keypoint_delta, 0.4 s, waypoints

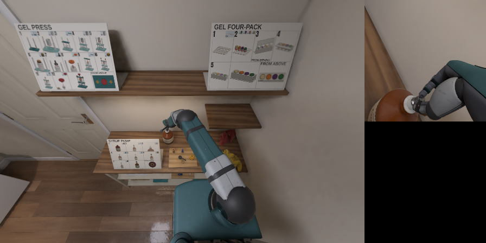R -142 906 652, 0 100 0, -44 0 90, 4, tips 16 33 124, 16 58 125, 7 45 63. Base. Camera 1912, 0 78 63, 100 0 0

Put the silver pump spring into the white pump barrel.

R500508499499500504503500496t502511497i502490496m500500500
